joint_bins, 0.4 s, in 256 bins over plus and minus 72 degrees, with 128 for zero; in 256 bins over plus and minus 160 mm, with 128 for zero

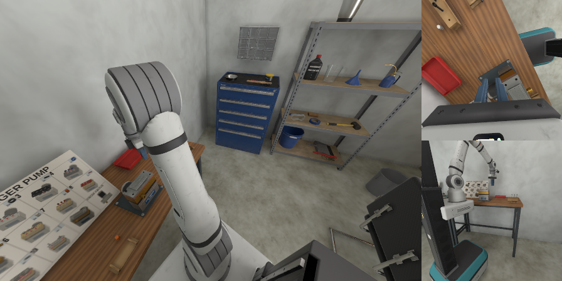R joints 9 16 108 -1 56 89, 529 -79 1000, 0 -1 -100, -99 14 0, 17. Torso joints 455. Base. Head -51 40. Camera -23 84 1496, 48 -59 -64, -77 -63 0

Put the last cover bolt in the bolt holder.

106 116 144 129 124 166 38 128 128 128 128 128 128
